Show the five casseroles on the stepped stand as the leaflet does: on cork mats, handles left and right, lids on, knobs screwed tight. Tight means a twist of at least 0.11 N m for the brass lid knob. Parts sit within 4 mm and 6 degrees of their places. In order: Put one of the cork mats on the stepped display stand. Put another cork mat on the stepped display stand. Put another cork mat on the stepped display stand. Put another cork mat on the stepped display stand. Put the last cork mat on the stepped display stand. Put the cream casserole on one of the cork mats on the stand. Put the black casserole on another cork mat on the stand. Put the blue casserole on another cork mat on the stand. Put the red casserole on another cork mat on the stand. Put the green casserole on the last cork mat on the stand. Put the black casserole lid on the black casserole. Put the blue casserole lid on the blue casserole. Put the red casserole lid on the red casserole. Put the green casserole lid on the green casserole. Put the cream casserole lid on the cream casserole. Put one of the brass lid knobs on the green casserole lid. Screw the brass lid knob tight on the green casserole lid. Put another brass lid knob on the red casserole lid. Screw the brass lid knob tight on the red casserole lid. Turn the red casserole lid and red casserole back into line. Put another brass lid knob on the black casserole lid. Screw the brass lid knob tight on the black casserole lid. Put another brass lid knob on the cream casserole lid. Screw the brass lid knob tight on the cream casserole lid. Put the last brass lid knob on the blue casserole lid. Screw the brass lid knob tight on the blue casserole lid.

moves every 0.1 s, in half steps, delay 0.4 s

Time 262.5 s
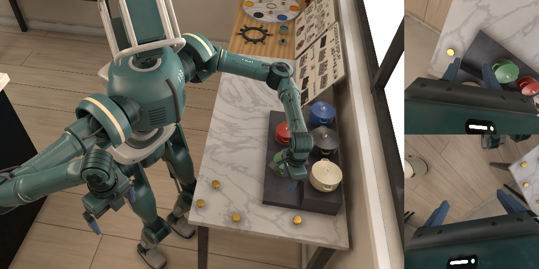C548 R445714364500600501562499579110e378693367 L577767426501600500480501598052e570707502

L430536468500478500500
L430536470500478500500
L431540474500478500500
L439544479500480500500
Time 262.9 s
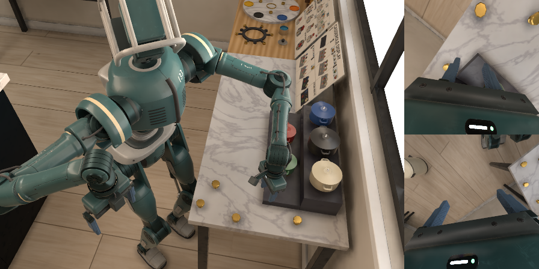C548 R445714364500600501562499579110e378692367 L559775420501600500464501593052e567711494

L450546485500486500500
L467544490498492502500e482520485
Re500498500 L483536495498494502500e489514492
L492524499
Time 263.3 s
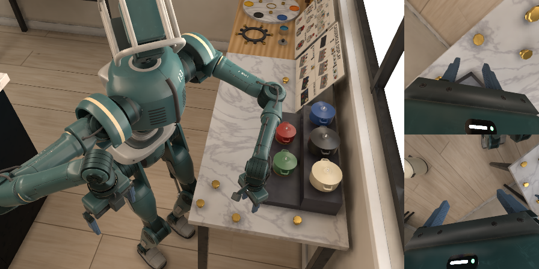C548 R445714364500600501562499579110e378692367 L544783413501600500448500586052e562718485

L498514500500500500500
hold
L500502500
hold
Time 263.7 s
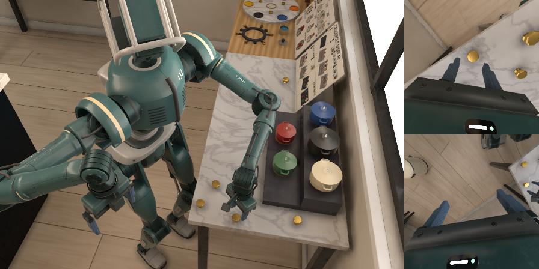C548 R445714365500600501562500579110e378691367 L536792411501600500441500581052e558722481

L500500500
L500500500500502500500
L500502500500508500500
L500508502500516500500
L498514502500524500500
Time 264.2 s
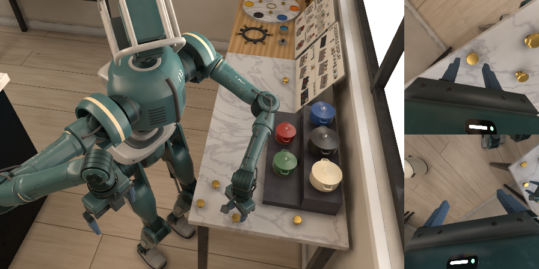C548 R445714364500600501562499579110e378692367 L536794411501600500441501581052e557724481

L498516500500530500500
L498516500500532500500
L498518502500532500500
L498522500500526500500
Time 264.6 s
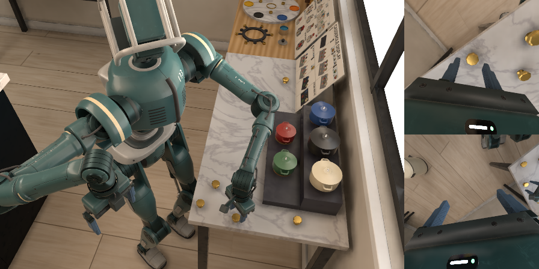C548 R445714364500600501562499579110e378692367 L536795411501600500447501584052e557724481

L498524500500518500500
L498518500
L500510500
hold
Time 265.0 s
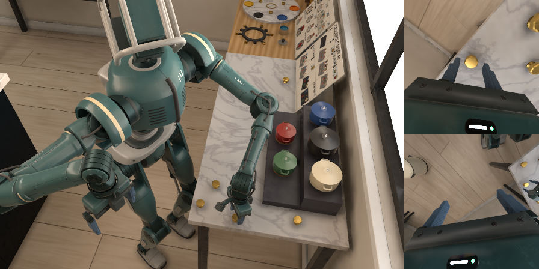C548 R445714364500600501562499579110e378692367 L535799411500600500468500595052e556725481

L500502500
hold
hold
hold
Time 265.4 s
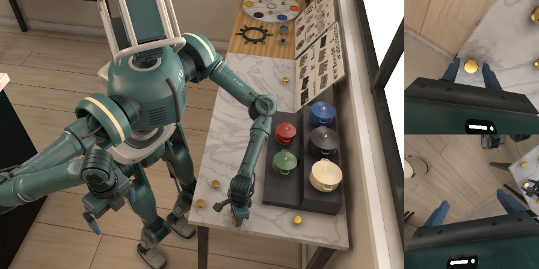C548 R445714364500600501562499579110e378692367 L535803411500600500475500597052e555727480

L500500500500500500460
L500500498500500500460
L500500498500500500460
L500500500500500500460
L500500502500500500467
hold
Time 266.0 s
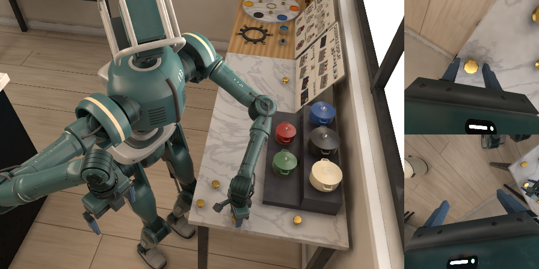C548 R445714364500600501562499579110e378692367 L535803411500600500475500597051e555727480

hold
hold
L502490500
L502476500e508482499
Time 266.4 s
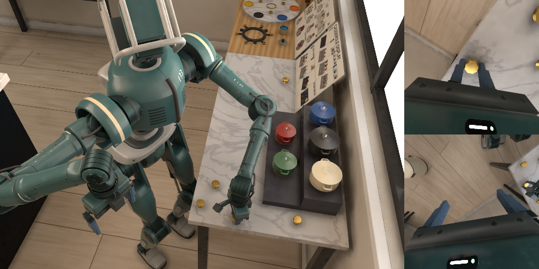C548 R445714364500600501562499579110e378692367 L535803411500600500475500597031e555727480

L502462500500498500500
L505456505500496500500
L519454519500488500500
L532456538500482500500
L539458545500478500500
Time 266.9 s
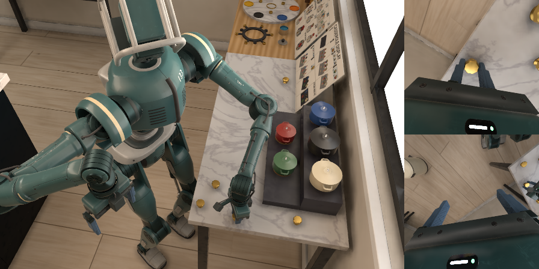C548 R445714364500600501562499579110e378692367 L535801411500600500475500597031e556725480

L542460550502476500500
L544462550502476500500e529474554
Re500502500 L546466550500474500500e527474557
L544468552500474500500e522478561
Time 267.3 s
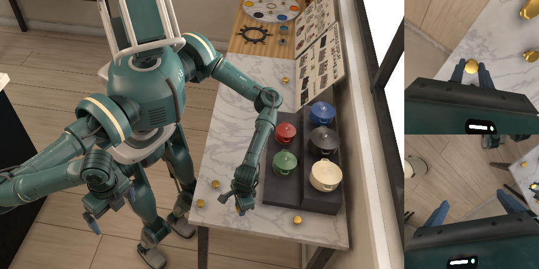C548 R445714364500600501562499579110e378692367 L539791415501600499467501594031e561721486

L544468554500474500500
L543474556502470500500
L545478556502468500500
L546482554500468500500
